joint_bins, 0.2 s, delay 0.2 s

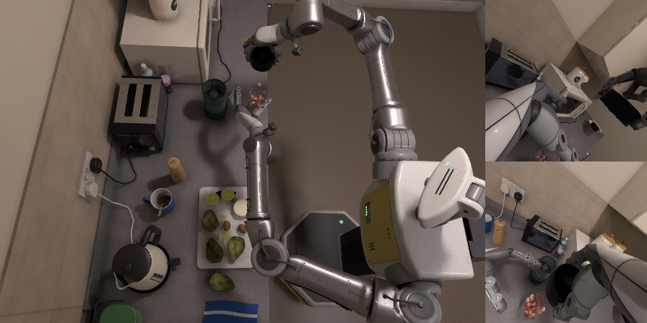R joints 1 93 34 100 -97 91 -156, 477 -536 1282, 0 0 -100, 97 -26 0, 73, tips 11 7 134, 26 95 136, 7 98 135, -11 46 60. L joints 83 -1 -66 74 -158 22 -41, 500 -463 1181, -29 -94 -15, -96 30 0, 104, tips 9 10 133, 25 -111 135, 6 -113 135, -11 -113 131. Torso joints 790. Camera 564 184 2219, -3 -35 -94, -100 -2 4

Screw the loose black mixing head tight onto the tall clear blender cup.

127 125 129 130 126 128 128 143 128 128 128 128 128 128 128 128 128 128 128 128 125 127 128 128 126 127 127 255 128 128 128 128 128 128 128 128 128 128 128 128 114
